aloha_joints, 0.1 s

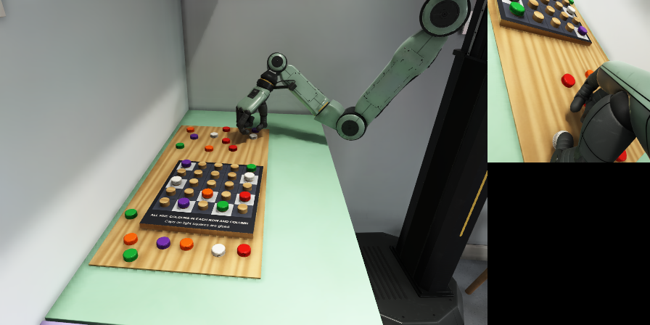R joints 28 22 105 35 -106 -48, 593 -139 34, 0 1 -100, 81 59 1, 21, tips 22 28 128, 23 84 130, 8 52 89, -13 48 80. Torso joints 539. Base. Camera 673 979 527, -4 -87 -48, -100 4 1
[0.495, 0.378, 1.834, 0.605, -1.842, -0.845, 0.19, 0.022, 0.028, 0.128, 0.023, 0.084, 0.130, 0.008, 0.052, 0.089, -0.013, 0.048, 0.080, 0.539, 0.000, 0.000, 0.000]

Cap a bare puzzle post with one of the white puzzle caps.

[0.522, 0.383, 1.807, 0.606, -1.835, -0.881, 0.18, 0.022, 0.028, 0.128, 0.023, 0.084, 0.130, 0.008, 0.053, 0.089, -0.013, 0.049, 0.079, 0.539, 0.000, 0.000, 0.000]
